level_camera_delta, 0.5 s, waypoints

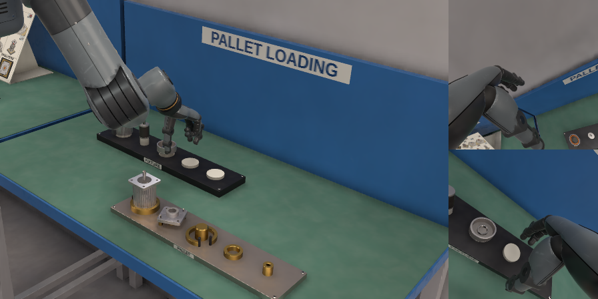R -85 670 1372, 0 100 0, 66 0 75, 76, tips 17 0 123, 28 93 125, 6 93 125, -13 40 67. L -241 121 1570, 0 100 0, -47 0 -88, 96, tips 17 13 122, 29 -106 123, 6 -107 125, -18 -107 121. Camera 769, 2 45 89, 100 -5 0

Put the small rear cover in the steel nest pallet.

R460510581500513500501t500501500i500500500m500501500r500500500 L500500500
